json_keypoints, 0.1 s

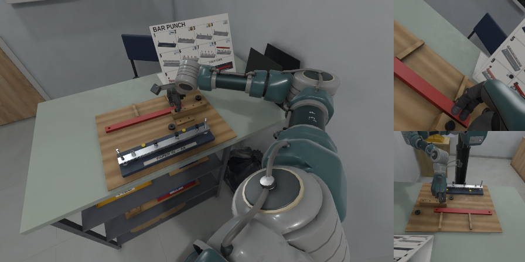R 531 -410 871, 0 0 -100, 94 -35 1, 25, tips 14 27 124, 24 67 125, 6 67 125, -10 40 66, -22 39 59. Base. Camera 104 -63 1349, 43 -48 -76, -75 -67 0
{"arm": {"points": [530.9, -410.0, 990.8, 510.4, -402.6, 870.7, 552.4, -418.1, 871.0], "thumb": [14.5, 27.1, 124.1], "index": [24.1, 66.7, 125.4], "middle": [6.1, 66.9, 125.3], "ring": [-9.8, 40.2, 66.0], "little": [-21.7, 39.1, 59.4]}, "base": [0.0, 0.0, 0.000]}

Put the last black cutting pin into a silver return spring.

{"arm": {"points": [532.2, -409.6, 985.2, 511.5, -402.3, 865.1, 553.7, -417.4, 865.3], "thumb": [14.5, 27.2, 124.0], "index": [24.0, 66.8, 125.4], "middle": [6.1, 67.2, 125.3], "ring": [-9.8, 40.4, 66.1], "little": [-21.4, 39.8, 59.1]}}
